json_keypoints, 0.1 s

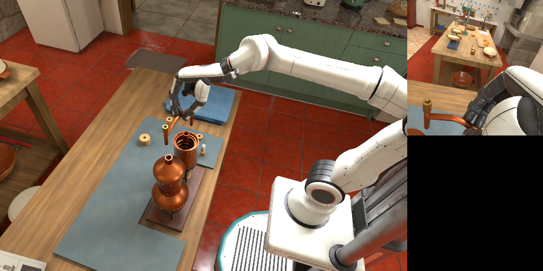R 562 -12 415, 20 32 -93, 96 -27 11, 7, tips 21 51 176, 33 79 178, 8 79 178, -14 60 80, -31 60 72. Base. Camera 376 557 998, 12 -65 -75, -96 -27 7
{"arm": {"points": [538.3, -49.8, 526.4, 549.0, -8.2, 413.6, 574.6, -15.5, 416.5], "thumb": [21.2, 50.7, 176.3], "index": [33.5, 78.7, 177.7], "middle": [8.4, 79.0, 177.6], "ring": [-14.5, 60.1, 79.8], "little": [-31.3, 59.7, 72.3]}, "base": [0.0, 0.0, 0.000]}

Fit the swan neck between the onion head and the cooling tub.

{"arm": {"points": [539.4, -29.6, 542.3, 547.4, 14.6, 430.6, 567.1, 11.7, 432.6], "thumb": [22.4, 64.2, 171.8], "index": [31.9, 72.3, 176.0], "middle": [8.7, 73.2, 175.0], "ring": [-14.8, 60.5, 79.8], "little": [-30.8, 59.7, 72.1]}, "base": [-0.3, -0.1, 0.000]}
